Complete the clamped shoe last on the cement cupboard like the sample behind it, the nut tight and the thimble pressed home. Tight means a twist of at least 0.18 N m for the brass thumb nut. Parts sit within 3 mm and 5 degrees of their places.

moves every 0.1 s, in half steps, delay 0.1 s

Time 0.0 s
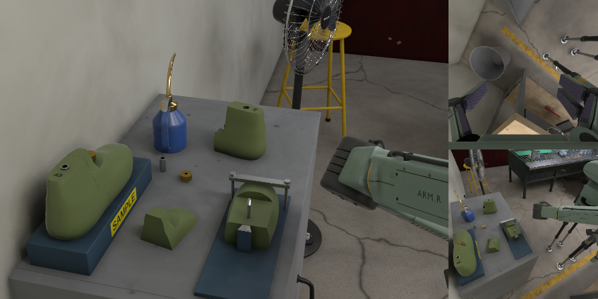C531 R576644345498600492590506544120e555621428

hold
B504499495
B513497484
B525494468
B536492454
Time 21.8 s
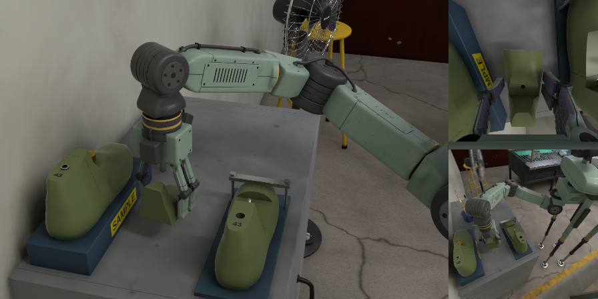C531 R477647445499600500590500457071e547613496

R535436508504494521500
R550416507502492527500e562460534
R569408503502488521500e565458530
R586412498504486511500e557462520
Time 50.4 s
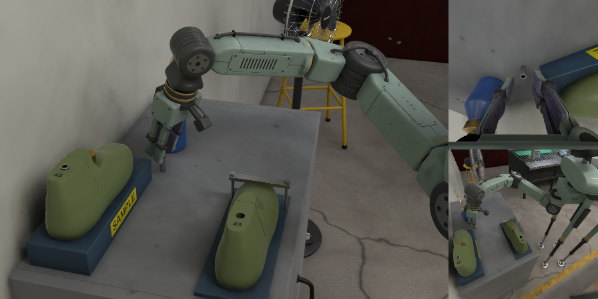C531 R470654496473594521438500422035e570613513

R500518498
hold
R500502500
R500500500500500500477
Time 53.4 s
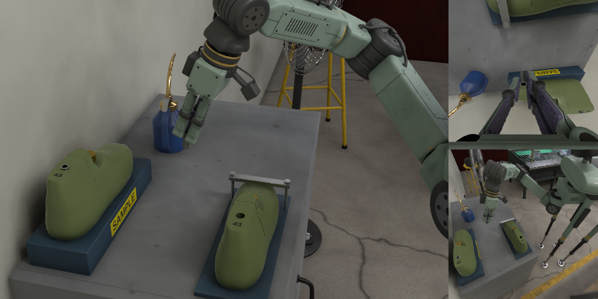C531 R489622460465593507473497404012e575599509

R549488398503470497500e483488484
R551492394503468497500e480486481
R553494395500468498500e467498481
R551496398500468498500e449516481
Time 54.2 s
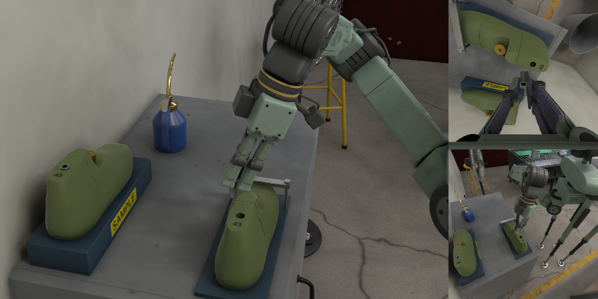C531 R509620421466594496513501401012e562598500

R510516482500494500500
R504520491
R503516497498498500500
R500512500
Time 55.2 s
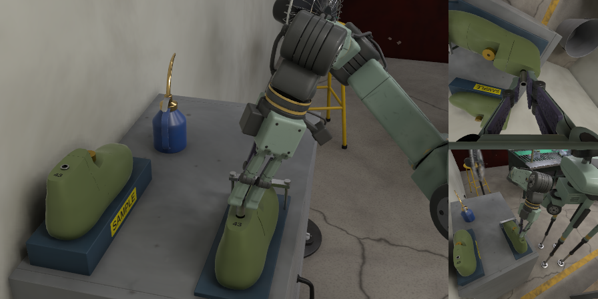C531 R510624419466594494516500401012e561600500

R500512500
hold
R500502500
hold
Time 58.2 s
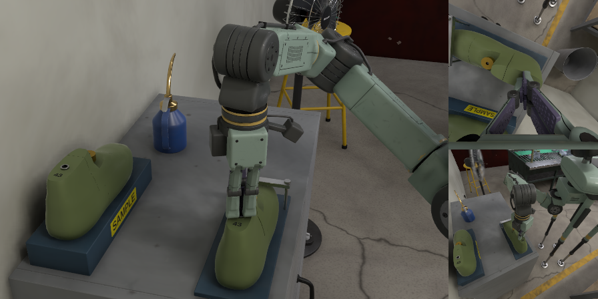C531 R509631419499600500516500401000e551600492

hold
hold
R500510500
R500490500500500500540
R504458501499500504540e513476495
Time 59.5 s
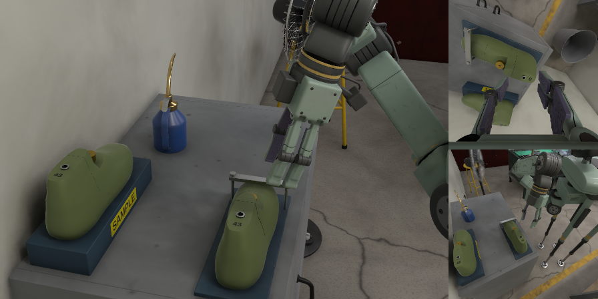C531 R524613421469595495516500401060e567595501

R510500502
R504500501
hold
hold
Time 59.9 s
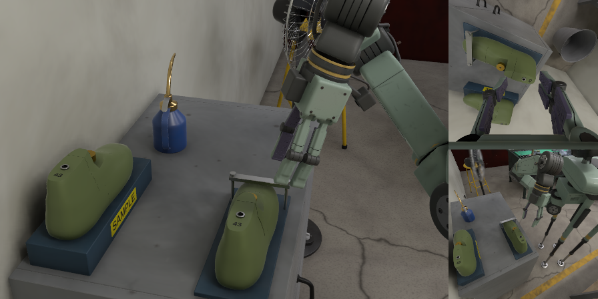C531 R525613422469595495516500401060e568595502

hold
hold
hold
hold
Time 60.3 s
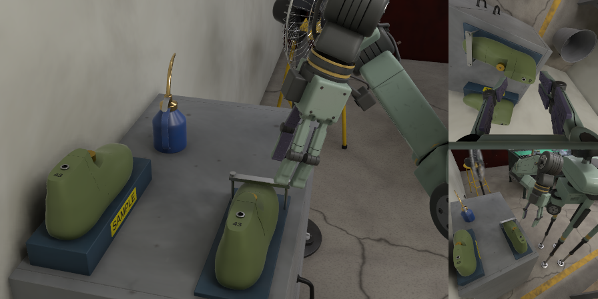C531 R525613422469595495516500401060e568595502

hold
hold
hold
hold
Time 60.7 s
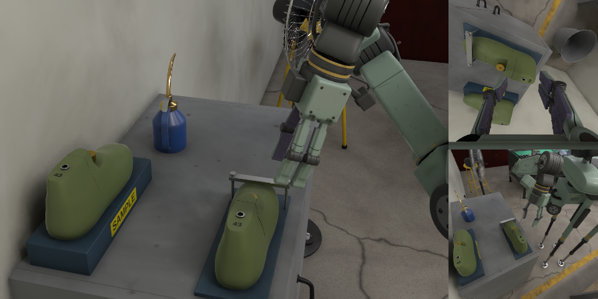C531 R525613422469595495516500401060e568595502

done
